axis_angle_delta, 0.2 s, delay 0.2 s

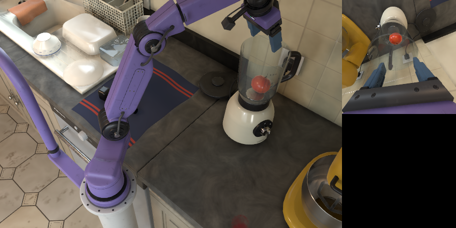R 518 -137 388, 38 -11 -92, 27 96 0, 75. Camera -216 -473 971, 47 45 -76, 68 -74 -2

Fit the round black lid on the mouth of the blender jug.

position: 2.8 8.6 1.0; rotation: -0.46 -0.89 -0.02 1.0
